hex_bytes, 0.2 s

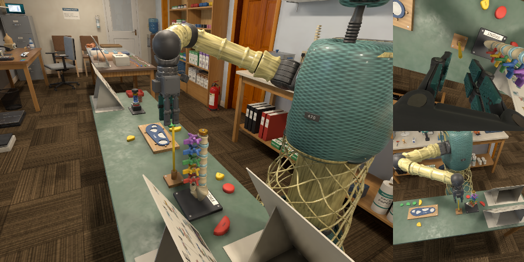R -85 296 713, 0 100 0, 46 0 -89, 37. Base. Camera 1316, 2 44 90, 100 -3 0

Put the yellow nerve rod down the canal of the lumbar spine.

80880582C800800800AA5800800800
